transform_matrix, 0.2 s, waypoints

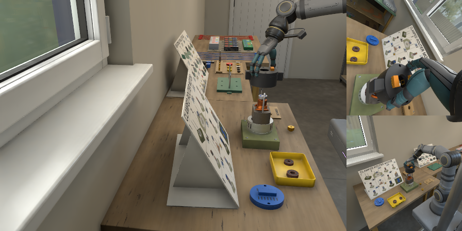R 449 -2 257, 0 0 -100, 69 72 0, 81, tips 12 -13 102, 18 84 104, 4 85 105. Base. Camera 572 1120 575, 16 -90 -40, -99 -17 -1
matrix: -0.720 0.694 0.004 0.449 0.694 0.720 -0.002 -0.002 -0.004 0.002 -1.000 0.257; gripper: 0.081; thumb: 0.012 -0.013 0.102; index: 0.018 0.084 0.104; middle: 0.004 0.085 0.105
base: 0.000 0.000 0.000

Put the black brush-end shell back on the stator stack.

matrix: -0.721 0.693 0.001 0.446 0.693 0.721 0.001 0.004 0.000 0.001 -1.000 0.244; gripper: 0.070; thumb: 0.011 0.000 0.105; index: 0.018 0.072 0.106; middle: 0.004 0.074 0.105
base: 0.000 0.000 -0.001
